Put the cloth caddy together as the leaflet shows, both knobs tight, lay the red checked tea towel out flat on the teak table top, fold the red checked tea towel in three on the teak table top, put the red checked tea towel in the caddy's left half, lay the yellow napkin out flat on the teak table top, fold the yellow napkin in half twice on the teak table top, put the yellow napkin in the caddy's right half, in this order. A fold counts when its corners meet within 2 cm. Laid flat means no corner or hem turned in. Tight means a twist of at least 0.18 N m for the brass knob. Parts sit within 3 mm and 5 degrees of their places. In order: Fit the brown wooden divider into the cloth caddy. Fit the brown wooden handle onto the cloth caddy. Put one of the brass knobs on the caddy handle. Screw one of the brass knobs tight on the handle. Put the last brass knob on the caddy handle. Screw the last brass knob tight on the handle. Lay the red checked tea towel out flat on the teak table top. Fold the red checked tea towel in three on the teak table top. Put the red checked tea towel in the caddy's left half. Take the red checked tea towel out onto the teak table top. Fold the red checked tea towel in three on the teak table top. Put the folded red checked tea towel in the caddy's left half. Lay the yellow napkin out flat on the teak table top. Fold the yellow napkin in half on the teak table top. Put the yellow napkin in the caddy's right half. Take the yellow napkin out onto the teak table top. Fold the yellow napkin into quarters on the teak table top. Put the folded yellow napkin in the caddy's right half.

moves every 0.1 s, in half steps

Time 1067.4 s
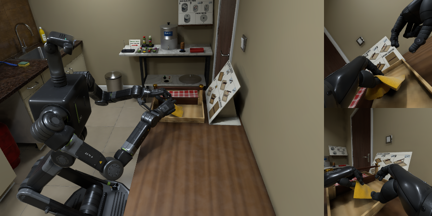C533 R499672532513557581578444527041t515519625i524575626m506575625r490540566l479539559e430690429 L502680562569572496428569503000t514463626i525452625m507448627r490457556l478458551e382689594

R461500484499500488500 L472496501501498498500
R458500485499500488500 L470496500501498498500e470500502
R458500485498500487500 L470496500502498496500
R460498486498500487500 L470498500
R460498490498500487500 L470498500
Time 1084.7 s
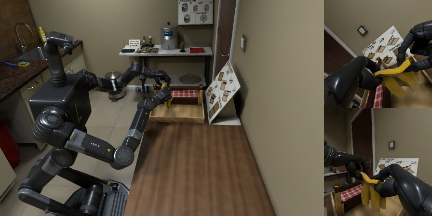C533 R497657546513553584580444523000t516542623i523557625m506557625r490543556l478541551e445673430 L500656569542591506410542488001t516460622i523445624m506444624r490457556l478458551e407672602

R535490493501500507500e522466498 L537488494499500506500i500503499
R538490493503500508500 L539488495499500506500t500493498
R539490494503502508500 L539490495500500504500i500503499m500503499
R537492494501500507500 L536492496500500504500
R531494496499500506500 L531494496500500504500i499503499m500504499
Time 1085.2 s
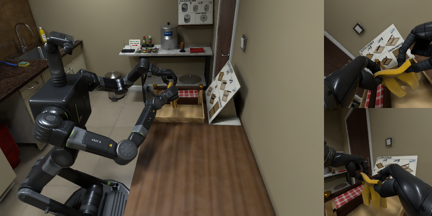C533 R507656545509552585583450522000t516542623i523557625m506557625r490543556l478541551e449665430 L510654568537593505408537488001t516460623i523445624m506444624r490457556l478458551e417669598

R525494495500500504500 L524496497t500492498i499504499
R518496496 L518496496501500503500
R507498495
Lt500491497i499505498m500505498
hold
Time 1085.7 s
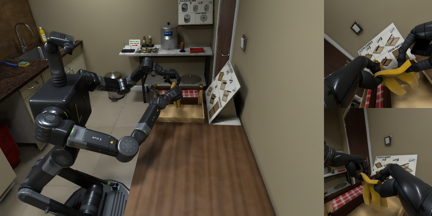C533 R511655544508553585585451522000t516542623i523557625m506557625r490543556l478541551e451662430 L514654568534594505407535488001t516460623i523445625m506444624r490457556l478458551e421668596

hold
hold
hold
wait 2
R501496498 L501496498
R518492496 L519492494
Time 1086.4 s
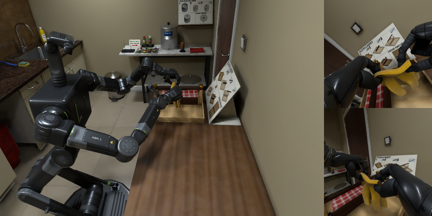C533 R511655544508553585585451522000t516542623i523557625m506557625r490543556l478541551e451662430 L514654568534594505407535488001t516460623i523445625m507444624r490457556l478458551e421668596

R526488493 L527488492
R488488498 L489484494
R448488504e489526499 L451484499
R478490504 L480486499
R533490497500500500500m500495498 L532490494
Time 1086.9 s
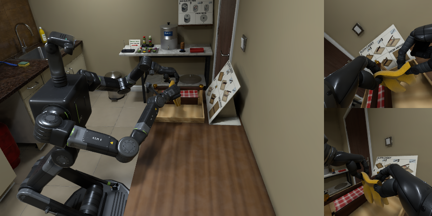C533 R509653545508553585584451522000t516542623i523557625m506557625r490543556l478541551e451662430 L512651568535594505407535488001t516460623i523445625m507445624r490457556l478458551e422667596

R513496498 L513498496
R463498501 L462500503e468500526
R480498499 L478498502
R535494493 L531496496
R523498494 L521498495
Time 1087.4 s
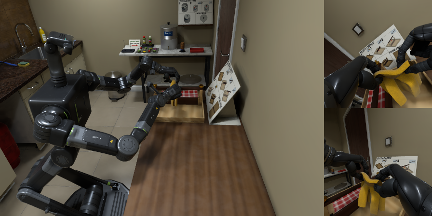C533 R512653545508553585584451522000t516542623i523557625m506556625r490543556l478541551e452659430 L514651568535594505407535488001t516460623i523445625m507445624r490457556l478458551e424666595

R474502498 L471498499
R470498498 L468494501
R505492496 L502492496
R523494494 L522496493
R516498495
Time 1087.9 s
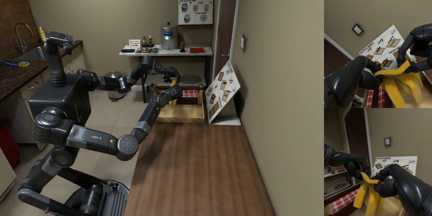C533 R512653545508553585585452522000t516542623i523557625m506556625r490543556l478541551e452660430 L514651567535594505407535488001t516460623i523445625m507445624r490457556l478458551e424666595

hold
L496496498
hold
hold
hold
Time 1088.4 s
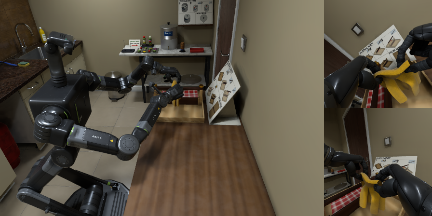C533 R512653544508553585585452522000t516542623i523557625m506556625r490543556l478541551e452660430 L515651567535594505407535488001t516460623i523445625m507445624r490457556l478458551e424666595

hold
hold
hold
hold
hold
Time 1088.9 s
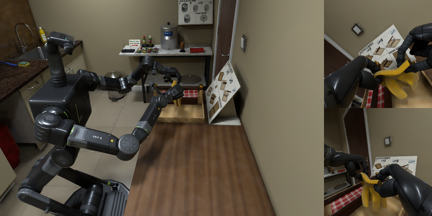C533 R513653544508553585585452522000t516542623i523557625m506556625r490543556l478541551e452660430 L515651567535594505407535488001t516460623i523445625m507445624r490457556l478458551e424666595

R494496499 L496494498
R492496498 L494494499
hold
hold
hold
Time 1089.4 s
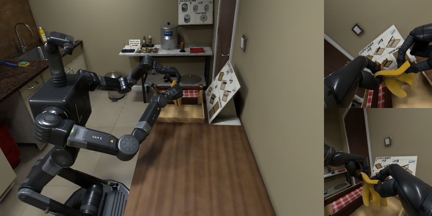C533 R512653544508553585585452522000t516542623i523557625m506556625r490543556l478541551e452660430 L514651567535594505407535488001t516460623i523445625m507445624r490457556l478458551e423666595

hold
hold
hold
hold
hold
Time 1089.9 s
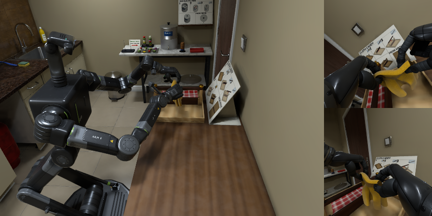C533 R512653544508553585585452522000t516542623i523557625m506556625r490543556l478541551e452660430 L514651567534594505407535488001t516460623i523445625m507445624r490457556l478458551e423666595

hold
R493490487e503494490 L495490488
R487482477 L490482477
R481472463 L484472465
R475468453 L479466458
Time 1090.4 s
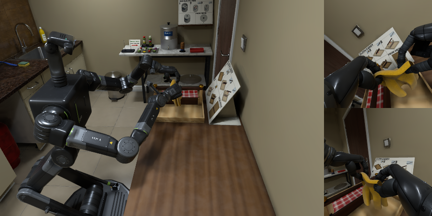C533 R509649540508553585585452522000t516542623i523557625m506556625r490543556l478541551e452660426 L512647563535594505407535488001t516460623i523445625m507445624r490457556l478458551e426665594

R472460445 L477462450
R471458440500500500500 L475458444498500499500
R472458438e497482440 L475458440
R474460437 L474460437
R475460435 L475462435
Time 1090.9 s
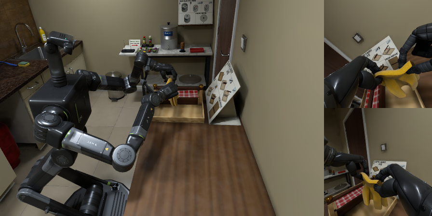C533 R503640525508553585585451522000t516542623i523557625m506557625r490543556l478541551e451657412 L507638548535594504407535488001t516460623i523445625m507445624r490457556l478458551e434662588

R473462434 L475464435
R473462434 L475462435
R473460434 L474460432
R474460432e486470436 L475462431
R477462432 L477464432e538456461
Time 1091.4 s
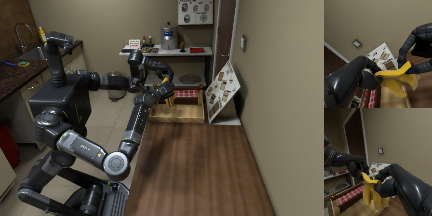C533 R497631509508553584585452522000t516542623i523557625m506556625r490543556l478541551e448652397 L501629532535594504407535488001t516460623i523445625m507445624r490457556l478458551e445655576

R478464430500500500500 L477464432e533436481
R477466432 L477464432e526412498
R476470433 L479468433e521406499
R476470433 L481470433e517408493
R478474434 L481474432e516414481
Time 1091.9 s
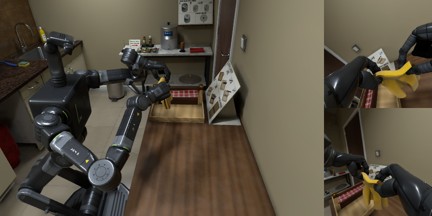C533 R492623492509553585585451522000t516542623i523557625m506556625r490543556l478541551e441646381 L496622515535593505407536488001t516460623i523445625m507445624r490457556l478458551e452635573

R480476431 L482476430e515422472
R482478430 L484478426e513428462
R483476428 L486478427e512436455
R486480432 L487482430e512446452
R489484438 L488486440e508454455
